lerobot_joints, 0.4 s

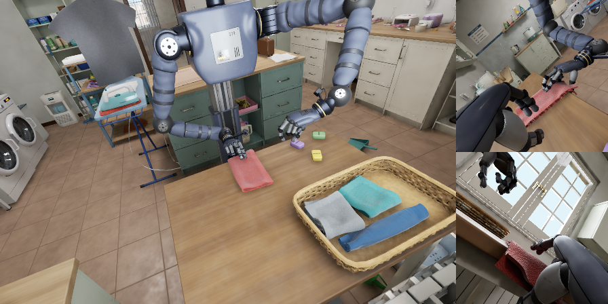R joints 0 25 -84 91 -92 -90 114, 323 -77 -13, 84 -7 -54, 54 -4 84, 96, tips 15 -9 124, 24 103 125, 7 102 125, -10 40 66, -21 39 60. L joints 99 34 -146 96 14 41 46, 421 91 102, -9 -36 -93, 24 90 -37, 29, tips 15 -25 124, 24 -69 126, 7 -69 125, -10 -40 66, -22 -39 59. Torso joints 817. Base. Camera 1017 -300 584, -78 19 -59, 34 93 -15
{"right_j1.pos": 0.0, "right_j2.pos": 25.2, "right_j3.pos": -84.5, "right_j4.pos": 91.0, "right_j5.pos": -91.8, "right_j6.pos": -90.3, "right_j7.pos": 113.9, "right_grip.pos": 100, "right_thumb_x.pos": 14.6, "right_thumb_y.pos": -9.1, "right_thumb_z.pos": 124.0, "right_index_x.pos": 24.1, "right_index_y.pos": 102.8, "right_index_z.pos": 125.3, "right_middle_x.pos": 6.7, "right_middle_y.pos": 102.2, "right_middle_z.pos": 125.2, "right_ring_x.pos": -9.9, "right_ring_y.pos": 40.2, "right_ring_z.pos": 66.1, "right_little_x.pos": -21.3, "right_little_y.pos": 38.9, "right_little_z.pos": 59.8, "left_j1.pos": 99.1, "left_j2.pos": 34.2, "left_j3.pos": -145.9, "left_j4.pos": 95.6, "left_j5.pos": 14.3, "left_j6.pos": 41.2, "left_j7.pos": 46.0, "left_grip.pos": 30, "left_thumb_x.pos": 14.6, "left_thumb_y.pos": -24.7, "left_thumb_z.pos": 124.2, "left_index_x.pos": 23.9, "left_index_y.pos": -68.8, "left_index_z.pos": 125.6, "left_middle_x.pos": 6.6, "left_middle_y.pos": -68.9, "left_middle_z.pos": 125.3, "left_ring_x.pos": -9.9, "left_ring_y.pos": -40.1, "left_ring_z.pos": 65.9, "left_little_x.pos": -21.7, "left_little_y.pos": -39.5, "left_little_z.pos": 59.1, "t1.pos": 816.6, "forward.pos": 0.0, "left.pos": 0.0, "turn_left.pos": 0.0}

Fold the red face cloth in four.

{"right_j1.pos": 0.2, "right_j2.pos": 25.6, "right_j3.pos": -84.1, "right_j4.pos": 92.1, "right_j5.pos": -91.4, "right_j6.pos": -89.7, "right_j7.pos": 113.1, "right_grip.pos": 88, "right_thumb_x.pos": 14.7, "right_thumb_y.pos": -1.8, "right_thumb_z.pos": 124.3, "right_index_x.pos": 24.0, "right_index_y.pos": 96.7, "right_index_z.pos": 125.6, "right_middle_x.pos": 6.7, "right_middle_y.pos": 95.4, "right_middle_z.pos": 125.2, "right_ring_x.pos": -10.0, "right_ring_y.pos": 40.2, "right_ring_z.pos": 65.6, "right_little_x.pos": -21.1, "right_little_y.pos": 38.9, "right_little_z.pos": 59.9, "left_j1.pos": 99.0, "left_j2.pos": 34.2, "left_j3.pos": -145.8, "left_j4.pos": 95.4, "left_j5.pos": 14.3, "left_j6.pos": 41.3, "left_j7.pos": 46.1, "left_grip.pos": 31, "left_thumb_x.pos": 14.7, "left_thumb_y.pos": -24.5, "left_thumb_z.pos": 124.2, "left_index_x.pos": 23.9, "left_index_y.pos": -68.0, "left_index_z.pos": 125.6, "left_middle_x.pos": 6.6, "left_middle_y.pos": -68.1, "left_middle_z.pos": 125.3, "left_ring_x.pos": -9.9, "left_ring_y.pos": -40.1, "left_ring_z.pos": 66.0, "left_little_x.pos": -21.5, "left_little_y.pos": -39.6, "left_little_z.pos": 58.7, "t1.pos": 816.6, "forward.pos": 0.0, "left.pos": 0.0, "turn_left.pos": 0.0}
